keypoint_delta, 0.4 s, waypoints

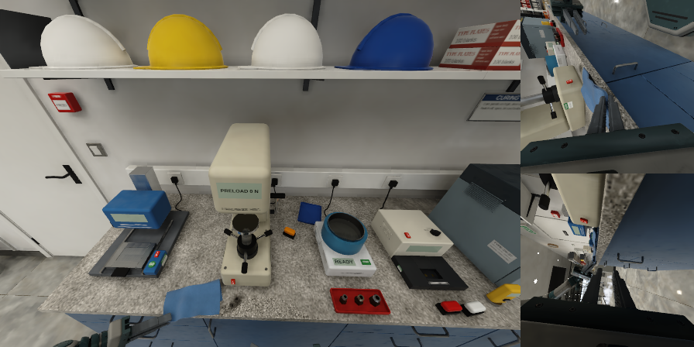R -21 827 149, -91 11 40, 10 99 -4, 25. L -337 788 222, 72 49 49, -41 87 -27, 7. Camera 1658, 0 56 83, 100 0 0

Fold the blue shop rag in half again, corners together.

R499500500 L498492501502500497499508495
